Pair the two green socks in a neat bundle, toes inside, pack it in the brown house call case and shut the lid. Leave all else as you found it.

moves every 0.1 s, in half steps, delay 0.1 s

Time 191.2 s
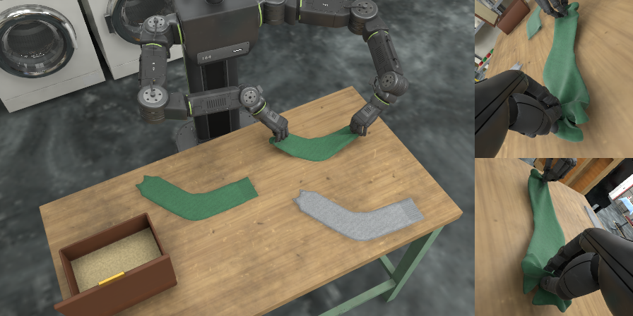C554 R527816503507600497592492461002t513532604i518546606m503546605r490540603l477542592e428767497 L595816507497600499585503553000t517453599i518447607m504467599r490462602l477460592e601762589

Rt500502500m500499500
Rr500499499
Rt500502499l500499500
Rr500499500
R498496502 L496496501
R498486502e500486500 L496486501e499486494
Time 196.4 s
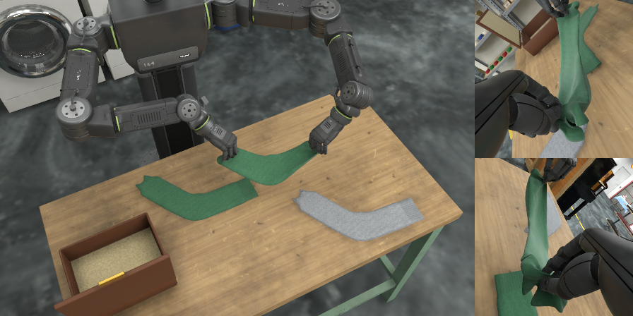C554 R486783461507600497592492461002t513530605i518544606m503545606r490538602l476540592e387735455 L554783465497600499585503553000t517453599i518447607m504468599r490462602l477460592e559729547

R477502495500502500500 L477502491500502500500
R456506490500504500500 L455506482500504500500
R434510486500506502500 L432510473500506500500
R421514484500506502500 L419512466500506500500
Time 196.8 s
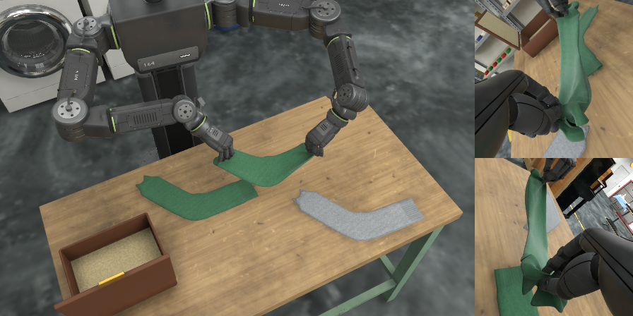C554 R482784460507600497591492460002t513530605i518544606m503545606r490538602l476540592e384735455 L549784463497600499585503552000t517453599i518447607m504468599r490462602l477460592e559729546

R413518481500506502500 L409516463500506500500
R406520478500506502500 L402520462500506500500e486502451
R400522475500508502500 L396522461498506500500e483498448
R396524475500508502500 L390524464498506500500
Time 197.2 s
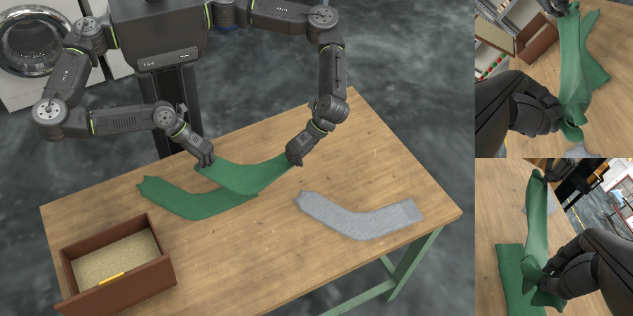C554 R467787456506600497590493457002t513530605i518544606m503545606r490538602l476540592e370736456 L534788456498600500587502549000t517453599i518447607m504468599r490462602l477460592e557730539

R394528475500508502500 L386526464498506500500
R392530476500506500500 L387528466500506500500
R394532475500506500500 L391528468
R398532477502506500500 L397530469498504500500e466510438
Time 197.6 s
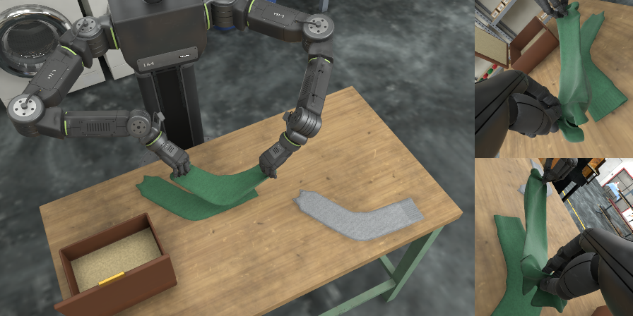C554 R448792452506600496588493453002t513530605i518544606m503545606r490538602l476540592e352737462 L514792450498600500589502545000t517453599i518447607m504468599r490462602l477460592e553731530

R406532478502506502500 L404530474498504502500e464508440
R415530479 L410530477498504500500
R425528483500504502500 L421528482
R436526486 L433524484498502500500
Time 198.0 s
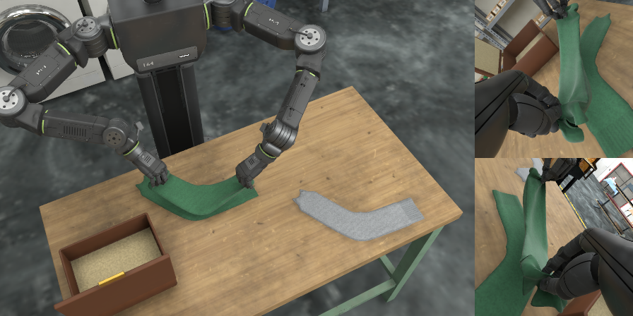C554 R432798448506600497586493450002t513530605i518544606m503545606r490538602l476540592e338738471 L498798445498600500590502543000t517452599i518447607m504468599r490462602l477460592e547732520

R459516493 L459516491
L479508497
hold
L500498502
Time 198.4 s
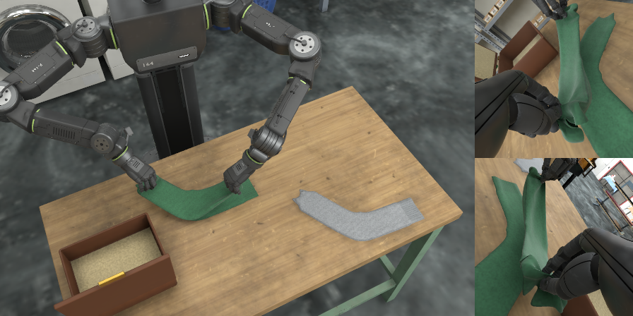C554 R425801446506600497586494449002t513530605i518544606m503545606r490538602l476540592e332738475 L490801443498600499590502543000t517452599i518447607m504468599r490462602l477460592e543734515

hold
hold
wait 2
R502500504 L502498504
hold
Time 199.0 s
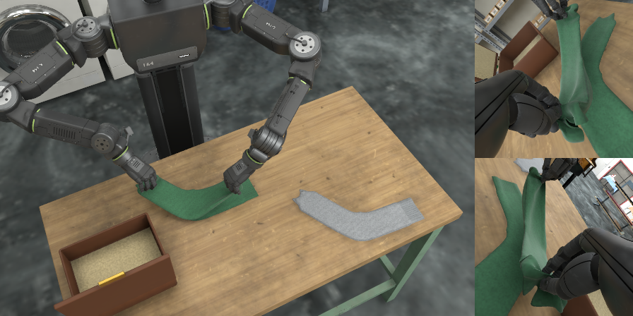C554 R425801446505600497586494449002t513530605i518544606m503545606r490538602l476540592e332738475 L490801443497600499590503543000t517452599i518447607m504468599r490462602l477460592e543734515

hold
R500498502
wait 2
R499508504 L500508502
R499518506 L501518504
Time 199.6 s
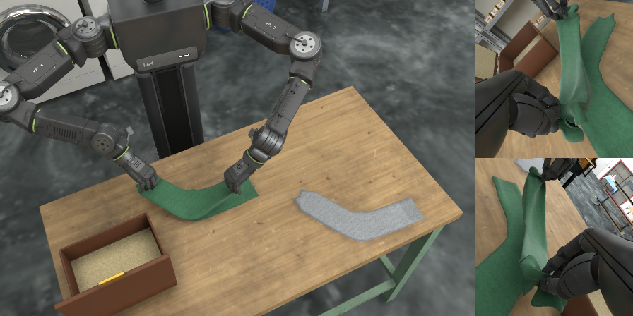C554 R425801446505600497586494449002t513530605i518544606m503545606r490538602l476540592e332738475 L491801443497600499590503543000t517452599i518447607m504468599r490462602l477460592e543734515

R499526510 L501526506
R502530512 L501530510
R502532518 L500532518
R501534526 L501534526
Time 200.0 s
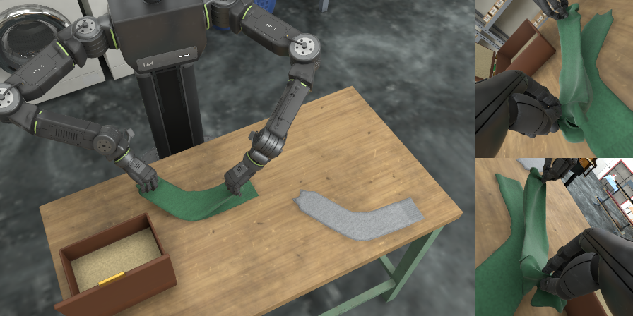C554 R425805447505600497586494449002t513530605i518544606m503545606r490538602l476540592e332740475 L491805444497600499590503543000t517452599i518447607m504468599r490462602l477460592e543736515

R502536530 L502536530
R502538530 L502536530e505510507
R501538526 L503538526
R501538524 L501538524
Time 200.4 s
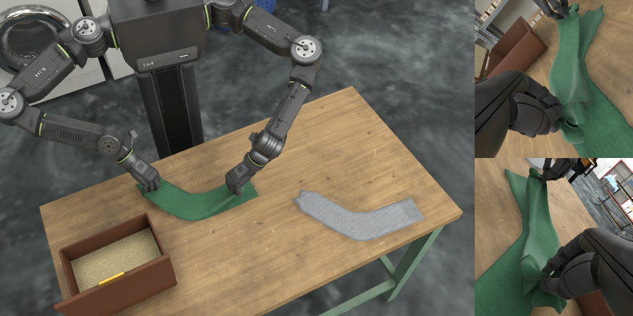C554 R426811452505600497586494449002t513530605i518544606m503545606r490538602l476540592e333744476 L491811448497600499590503543000t517452599i518447607m504468599r490462602l477460592e545739517

R501538520e508518499 L501538520
R502536518e510520499 L500536518
R502532514e508518499 L502532514
R501526510e506516499 L502528512
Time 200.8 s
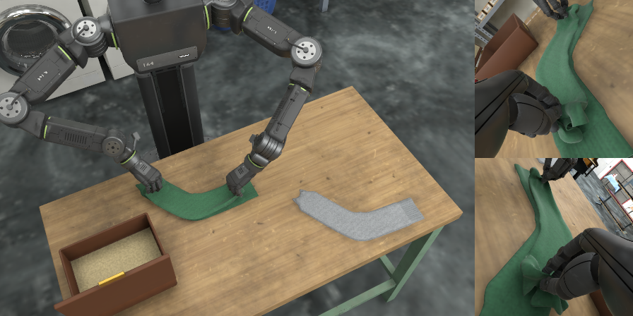C554 R426818455505600497586494449002t513530605i518544606m503545606r490538602l476540592e334747476 L491818451497600499590503543000t517452599i518447607m504468599r490462602l477460592e545741518

R499516508e504510499
Re502504500 L501506504
hold
hold
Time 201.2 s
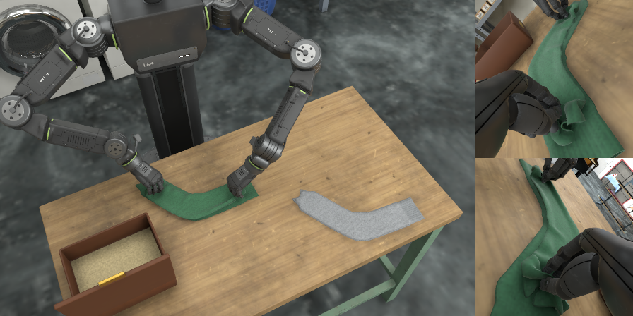C554 R426822456505600497586494449002t513530605i518544606m503545606r490538602l476540592e334750476 L492822452497600499590503543000t517452599i518447607m504468599r490462602l477460592e545743518

hold
R497500506498500498500i499498500 L502498502500500502500t502476481i497530485
R493502511498500496500t500502500i499499500r500503500l499504500 L504498503499500504500t501483488i498527488m500497502r500498500l499497500
R490502513t500497500i500505500m500505500r499509500l499509500 L507498505t497504501i499511495m500487505r499490501l499492500
